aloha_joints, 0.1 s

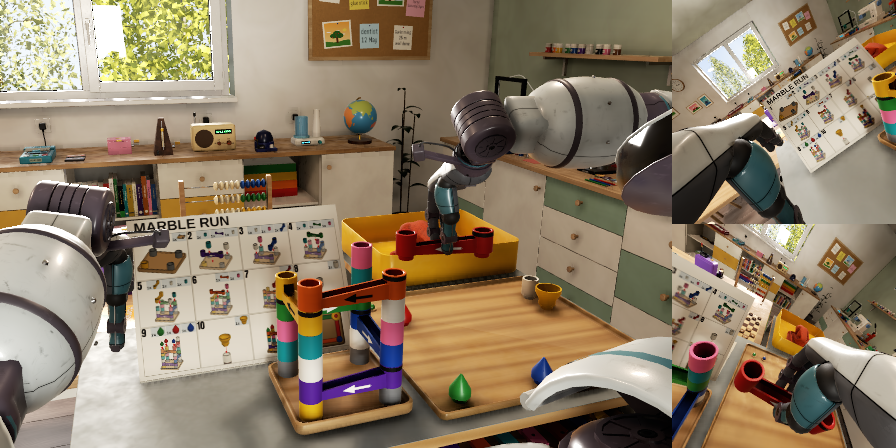R joints 156 39 -99 114 77 -95 96, 722 -110 253, 0 -2 -100, 90 -43 1, 19, tips 22 38 153, 34 78 155, 9 78 155. L joints 116 74 -62 101 81 -59 12, 807 445 205, 20 -6 -98, -94 26 -21, 119, tips 22 14 152, 30 -130 154, 6 -130 154. Torso joints 272. Camera -97 578 604, 83 -47 -29, -49 -87 1
[2.022, 1.286, -1.088, 1.755, 1.411, -1.038, 0.211, 1.00, 0.022, 0.014, 0.152, 0.030, -0.130, 0.154, 0.006, -0.130, 0.154, 2.714, 0.688, -1.736, 1.993, 1.345, -1.664, 1.680, 0.16, 0.022, 0.038, 0.153, 0.034, 0.078, 0.155, 0.009, 0.078, 0.155, 0.272]

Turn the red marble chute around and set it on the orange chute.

[2.022, 1.288, -1.087, 1.757, 1.412, -1.038, 0.211, 1.00, 0.022, 0.014, 0.152, 0.030, -0.130, 0.154, 0.006, -0.130, 0.154, 2.668, 0.734, -1.646, 2.007, 1.337, -1.517, 1.380, 0.04, 0.023, 0.057, 0.147, 0.032, 0.068, 0.151, 0.008, 0.068, 0.150, 0.271]
